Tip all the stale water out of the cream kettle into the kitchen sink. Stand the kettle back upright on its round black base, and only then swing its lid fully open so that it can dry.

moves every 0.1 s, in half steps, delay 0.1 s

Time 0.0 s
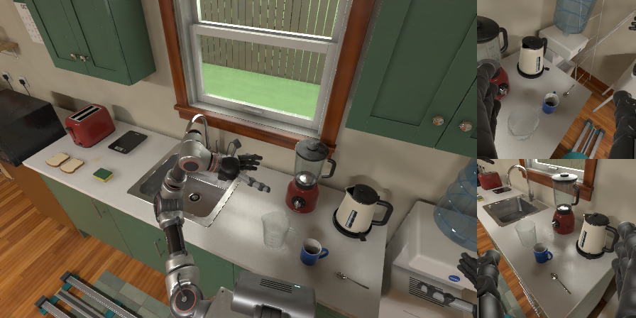C541 R627676332462526589591496540126t500425645i523574647m500574647r477574647e664742265 L513662411591540508515484402126t500576645i523426647m500426647r477426647e425713422

hold
B500505500
B500516500
B500531499
B501545499
B501553500
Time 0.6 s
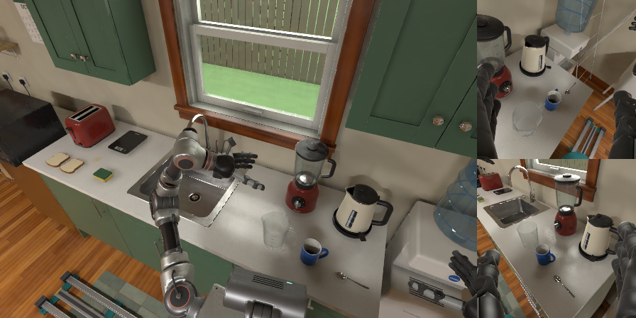C541 R621677335462525589592496540126t500425645i523574647m500574647r477574647e658742267 L506662414591541508515485402126t500576645i523426647m500426647r477426647e419713425

B500555500
B501552499
B501543499
B500530499
B500514500
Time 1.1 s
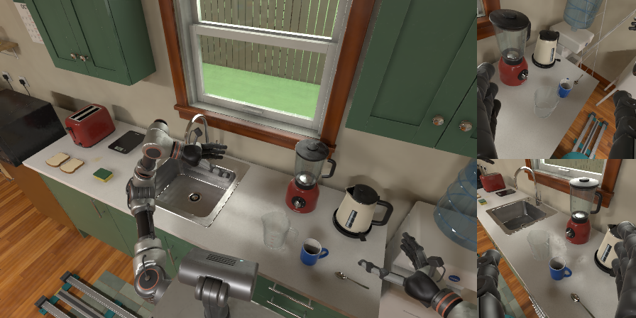C541 R594676348463526589592495540126t500425645i523574647m500574647r477574647e633742279 L479663427591540507515484402126t500576645i523426647m500426647r477426647e394713437

hold
hold
hold
hold
hold
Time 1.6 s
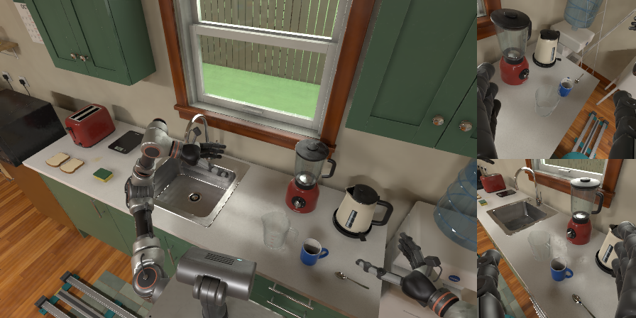C541 R594676348462526589592496540126t500425645i523574647m500574647r477574647e630742281 L480662427591541507515484402126t500576645i523426647m500426647r477426647e391713439

hold
hold
hold
hold
hold
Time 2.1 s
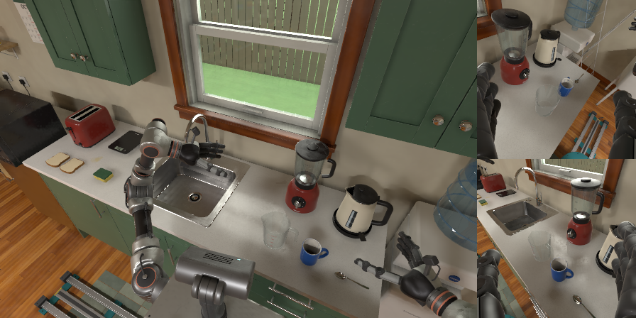C541 R594676348462526589592496540126t500425645i523574647m500574647r477574647e630742281 L479662427591541507515484402126t500576645i523426647m500426647r477426647e391713439

R498496500 L498496500
R500488500e500488500 L500486500e500488500
R502476500e500476502 L502476500e498476500
R500464500e500464502 L500466500e498464500
R498456500e500456498 L498456500e500456500
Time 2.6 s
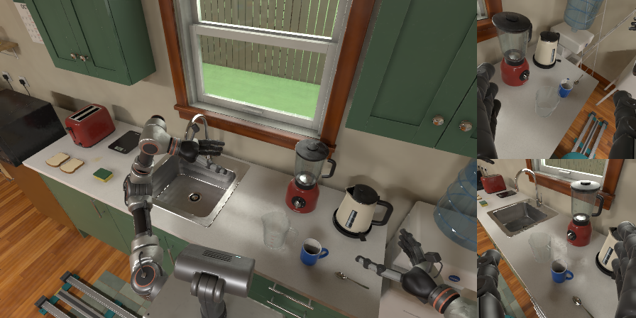C541 R593672348462526589592496540126t500425645i523574647m500574647r477574647e630739281 L479658427591541507515484402126t500576645i523426647m500426647r477426647e391710439

R500448500e499446494 L498448500e504450500
R500448500e499448494 L500450500e504452500
R500452500e500452496 L502452500e502454500
R500458500e500458500 L502456500e500456500
R500458500e500460502 L500458500e500458500
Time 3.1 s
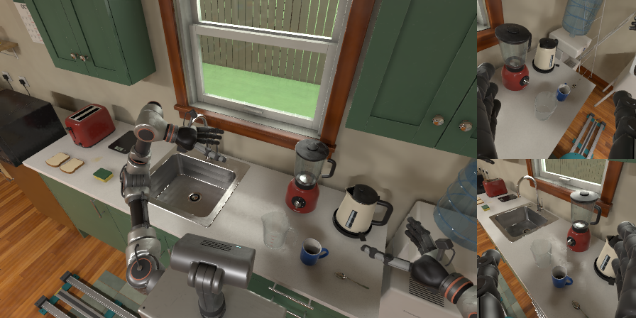C541 R593659348462526589592496540126t500425645i523574647m500574647r477574647e630725279 L479645428591541507515484402126t500576645i523426647m500426647r477426647e392697439

R500458500e500458500 L498458500e500458500
R500458500e500458500 L500458500e500458500
R500458500e500460500 L500458498e500458500
R500460500e500460502 L500458500e500458500
R500460500e500460502 L500460500e500460500
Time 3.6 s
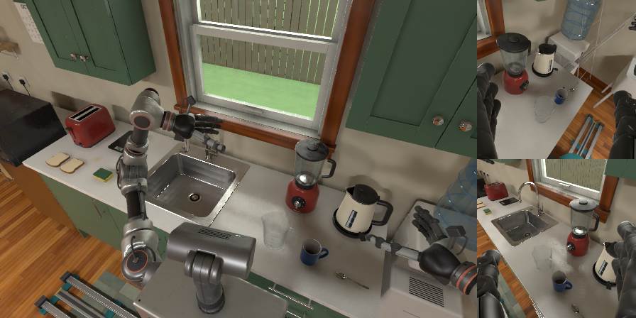C541 R593647348462526589592496540126t500425645i523574647m500574647r477574647e630713279 L479633427591541507515484402126t500576645i523426647m500426647r477426647e392685439

R500462500e500462502 L500462500e498462500
R500458500e500458500 L500458500e500458500
R500458500e500460502 L500458500e500458500
R500458500e500458500 L500458500e500458500
R500462500e500462502 L500462500e498462500
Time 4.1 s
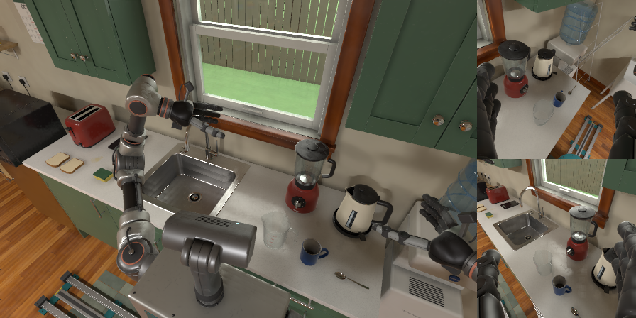C541 R593636348462526589592496540126t500425645i523574647m500574647r477574647e630702280 L479622427591541507515484402126t500576645i523426647m500426647r477426647e392674439

R500470500e501472508 L500470500e494468501
R500480500e499482510 L500480500e494478501
hold
hold
hold
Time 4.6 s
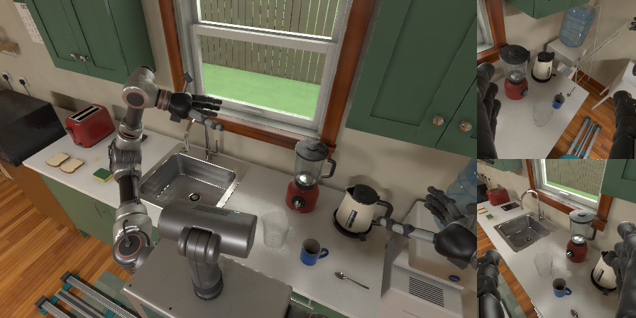C541 R593630348462526589592496540126t500425645i523574647m500574647r477574647e630696281 L479616427591540507515484402126t500576645i523426647m500426647r477426647e391667439

hold
hold
R500508504492498517500
R501518510484494538500
R503526514484486558500
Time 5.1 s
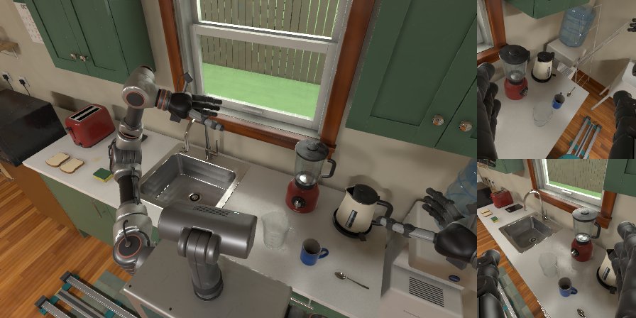C541 R593631348459526588591506541126t500425645i523574647m500574647r477574647e630696281 L479616427591540507515484402126t500576645i523426647m500426647r477426647e391667439

R508530515486480574500
R510532515487476582500
R509532513489472584500
R509530509489470582500
R509528509486470580500
